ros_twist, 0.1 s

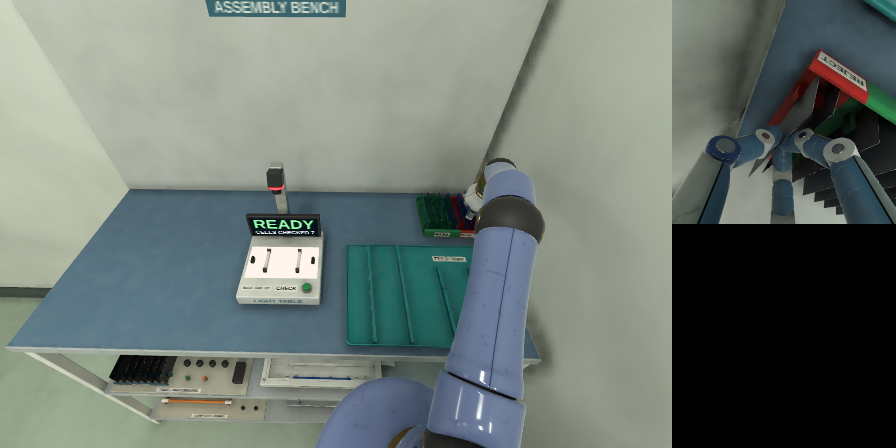R 735 -288 67, 41 -15 -90, 9 99 -12, 0, tips 0 -9 147, 2 2 143, -10 4 146. Base. Head 0 46. Camera 17 152 738, 70 0 -71, 0 -100 0

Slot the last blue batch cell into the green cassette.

twist: {linear: {x: 0.004, y: -0.007, z: 0.033}, angular: {x: 0.13, y: -0.05, z: 0.01}}
gripper: {position: 0.000}
thumb: {thumb_x: 0.000, thumb_y: 0.000, thumb_z: 0.000}
index: {index_x: 0.000, index_y: 0.000, index_z: 0.000}
middle: {middle_x: 0.000, middle_y: 0.000, middle_z: 0.000}
cmd_vel: {linear: {x: 0.000, y: 0.000}, angular: {z: 0.00}}
head: {pan: 0.00, tilt: 0.00}
